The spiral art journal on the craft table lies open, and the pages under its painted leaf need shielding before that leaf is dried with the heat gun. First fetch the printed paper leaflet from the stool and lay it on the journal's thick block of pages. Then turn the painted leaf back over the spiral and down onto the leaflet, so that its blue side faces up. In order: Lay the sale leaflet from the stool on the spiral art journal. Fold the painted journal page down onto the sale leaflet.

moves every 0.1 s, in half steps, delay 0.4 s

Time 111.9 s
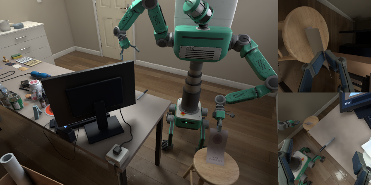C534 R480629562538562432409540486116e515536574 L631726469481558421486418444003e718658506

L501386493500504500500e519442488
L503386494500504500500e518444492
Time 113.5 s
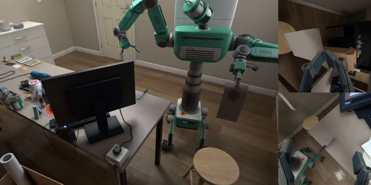C534 R480629562538563432409540486116e515536574 L632632463471557423479418447002e732608500

L503498503
hold
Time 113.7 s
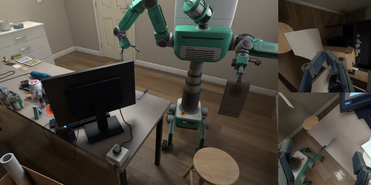C534 R480629562538563432409540486116e515536574 L632625463470558424478418447002e732604501

hold
hold
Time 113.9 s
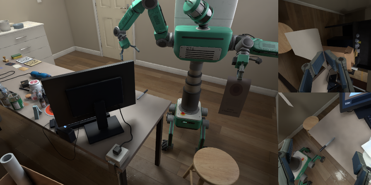C534 R480629562538563432409540486116e515536574 L632623462470558424479418447002e732603501

L504498501
hold
